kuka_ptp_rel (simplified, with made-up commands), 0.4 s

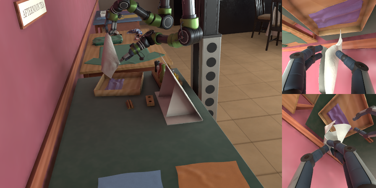R joints -26 -2 127 -45 -90 -123, 492 -134 379, 30 -4 -95, -70 67 -24, 0, tips 0 -4 145, 12 2 146, -12 3 148. L joints -61 -13 99 -63 -72 -30, 412 -75 212, 66 -45 -60, 57 82 1, 34, tips 0 26 146, 12 -24 146, -12 -25 146. Torso joints 840. Base. Camera 460 1632 743, -8 -90 -42, -99 12 -7

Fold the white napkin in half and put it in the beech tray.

R: PTP_REL {A1 -1.76, A2 1.58, A3 -2.03, A4 -3.75, A5 -2.77, A6 4.27}
R: GRIP(0.4)
L: PTP_REL {A1 -2.31, A2 3.76, A3 -6.39, A4 -3.84, A5 -3.80, A6 8.65}
L: GRIP(33.9)
